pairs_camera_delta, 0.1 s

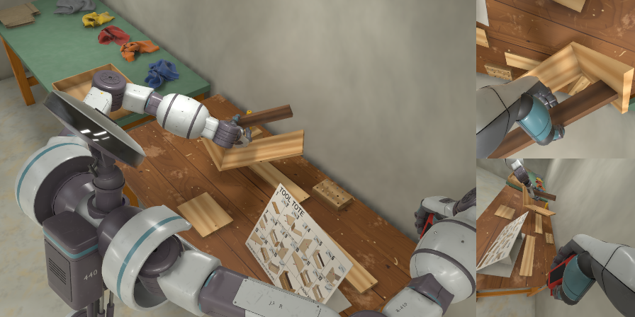R 530 212 1334, 1 76 65, -16 -64 75, 34, tips 7 29 151, 32 80 153, 7 88 154. L 10 -143 1960, 13 -65 75, -39 -72 -57, 43, tips 22 -28 153, 31 -91 155, 7 -92 154. Base. Camera 1500, -1 -75 -66

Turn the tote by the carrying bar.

R: position x=-1 y=-1 z=-2 rotation rx=+0.1 ry=+0.1 rz=-0.1 grip=-15 thumb thumb_x=+11 thumb_y=+46 thumb_z=-16 index index_x=-2 index_y=-26 index_z=-12 middle middle_x=-1 middle_y=-20 middle_z=-8 | L: position x=+10 y=+10 z=+9 rotation rx=+0.0 ry=+0.8 rz=-4.4 grip=-15 thumb thumb_x=+6 thumb_y=-46 thumb_z=-18 index index_x=-1 index_y=+38 index_z=-12 middle middle_x=+0 middle_y=+18 middle_z=-5 | base forward=+0 left=+0 turn_left=+0.0
